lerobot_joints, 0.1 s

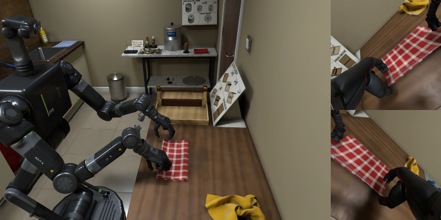R joints 33 7 -22 92 8 -84 17, 557 -116 54, 0 0 -100, 99 10 0, 48, tips 15 15 124, 24 78 125, 7 78 125, -10 40 66, -21 39 59. L joints 33 7 -23 92 8 -83 17, 557 113 53, 0 0 -100, -99 11 0, 48, tips 14 -15 124, 24 -78 125, 6 -78 125, -10 -40 66, -21 -39 59. Torso joints 327. Base. Camera 694 -838 833, -11 84 -54, 99 10 -4
{"right_j1.pos": 33.1, "right_j2.pos": 6.9, "right_j3.pos": -22.2, "right_j4.pos": 92.0, "right_j5.pos": 8.0, "right_j6.pos": -83.6, "right_j7.pos": 17.4, "right_grip.pos": 50, "right_thumb_x.pos": 14.8, "right_thumb_y.pos": 15.3, "right_thumb_z.pos": 124.2, "right_index_x.pos": 23.7, "right_index_y.pos": 77.7, "right_index_z.pos": 125.0, "right_middle_x.pos": 6.6, "right_middle_y.pos": 78.1, "right_middle_z.pos": 125.4, "right_ring_x.pos": -9.8, "right_ring_y.pos": 40.3, "right_ring_z.pos": 66.1, "right_little_x.pos": -21.3, "right_little_y.pos": 39.0, "right_little_z.pos": 59.5, "left_j1.pos": 33.1, "left_j2.pos": 6.6, "left_j3.pos": -22.5, "left_j4.pos": 91.7, "left_j5.pos": 7.8, "left_j6.pos": -83.2, "left_j7.pos": 17.1, "left_grip.pos": 50, "left_thumb_x.pos": 14.4, "left_thumb_y.pos": -15.4, "left_thumb_z.pos": 124.3, "left_index_x.pos": 23.7, "left_index_y.pos": -78.2, "left_index_z.pos": 125.3, "left_middle_x.pos": 6.4, "left_middle_y.pos": -78.4, "left_middle_z.pos": 125.4, "left_ring_x.pos": -9.9, "left_ring_y.pos": -40.3, "left_ring_z.pos": 65.8, "left_little_x.pos": -21.1, "left_little_y.pos": -39.1, "left_little_z.pos": 59.5, "t1.pos": 327.4, "forward.pos": 0.0, "left.pos": 0.0, "turn_left.pos": 0.0}

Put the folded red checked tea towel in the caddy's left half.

{"right_j1.pos": 33.8, "right_j2.pos": 6.9, "right_j3.pos": -22.0, "right_j4.pos": 92.7, "right_j5.pos": 8.2, "right_j6.pos": -84.8, "right_j7.pos": 17.3, "right_grip.pos": 50, "right_thumb_x.pos": 15.0, "right_thumb_y.pos": 15.7, "right_thumb_z.pos": 124.2, "right_index_x.pos": 23.7, "right_index_y.pos": 77.6, "right_index_z.pos": 125.0, "right_middle_x.pos": 6.6, "right_middle_y.pos": 78.1, "right_middle_z.pos": 125.4, "right_ring_x.pos": -9.9, "right_ring_y.pos": 40.6, "right_ring_z.pos": 66.0, "right_little_x.pos": -21.0, "right_little_y.pos": 39.0, "right_little_z.pos": 59.5, "left_j1.pos": 33.8, "left_j2.pos": 6.6, "left_j3.pos": -22.5, "left_j4.pos": 92.4, "left_j5.pos": 8.0, "left_j6.pos": -84.5, "left_j7.pos": 17.2, "left_grip.pos": 50, "left_thumb_x.pos": 14.6, "left_thumb_y.pos": -16.0, "left_thumb_z.pos": 124.3, "left_index_x.pos": 23.6, "left_index_y.pos": -78.6, "left_index_z.pos": 125.3, "left_middle_x.pos": 6.3, "left_middle_y.pos": -78.7, "left_middle_z.pos": 125.4, "left_ring_x.pos": -9.3, "left_ring_y.pos": -40.2, "left_ring_z.pos": 65.4, "left_little_x.pos": -20.4, "left_little_y.pos": -39.1, "left_little_z.pos": 59.4, "t1.pos": 320.7, "forward.pos": 0.0, "left.pos": 0.0, "turn_left.pos": 0.0}
